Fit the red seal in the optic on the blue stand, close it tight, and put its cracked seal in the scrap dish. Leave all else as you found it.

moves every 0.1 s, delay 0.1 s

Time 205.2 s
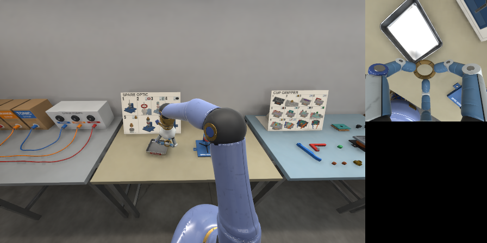C539 R469643372492599512592502540039t500469633i523512633m478512633e519553304

R461499518507479501500
R472502513507482500500t500503499i492496496m508497495e493512512
R483504507506485500500
R493503503504491500500
hold
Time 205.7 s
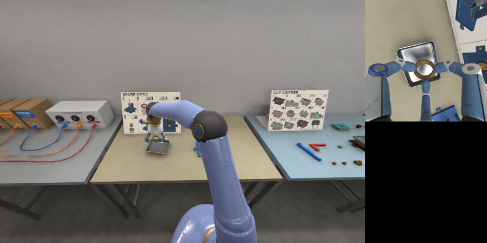C539 R453643379487597519574496568039t500469633i523512633m478512633e515559310

R500500500
hold
R500501500
R499506501502498501500
R498514501504495502500
R499522502506494502500
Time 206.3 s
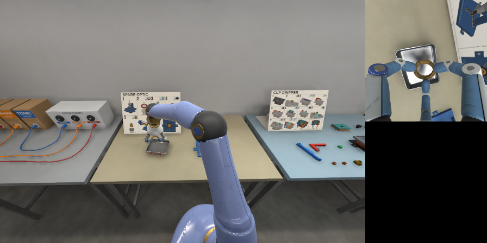C539 R453645380486597521571495570039t500469633i523512633m478512632e515558310

R499526502506494502500
R500524501504496501500
R500519500
R500514500
R500511500
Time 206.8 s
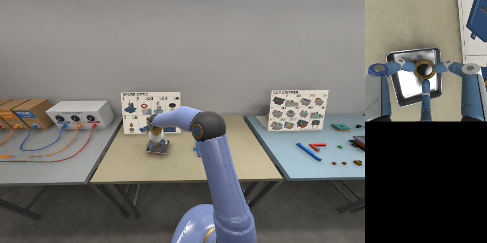C539 R452657380482595527566492574039t500468634i523512633m479512632e514560312

R500506500
hold
hold
R500500500500499500500i494498497m505497498
R500499500t500501500i498499499m502499499
R500499500500500500500t500499501i501500500m499500500
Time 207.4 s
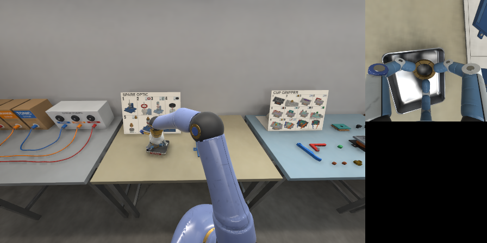C539 R452659381482595527566492575039t500468634i523512633m479512632e514561312

R500499499501502500500i501501500m499501500
R500499499501501500500t500498503i502501500m498501500
R500498499t500495506i508505504m491505504
R501491500t500491511i512508511m487508511
R500482500t500490509i512508512m487508512
